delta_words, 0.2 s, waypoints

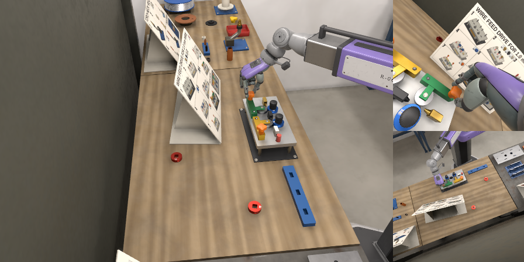R 169 713 1004, 0 100 0, -100 0 -8, 3, tips 2 30 122, 27 61 123, 7 35 80, -8 31 74, -17 32 64. Base. Camera 834, -3 67 75, 100 5 0

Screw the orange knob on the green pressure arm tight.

R right 1 away 1 tipaway 0 close 3t513509497i493492497r500500500l500500500 B500500500
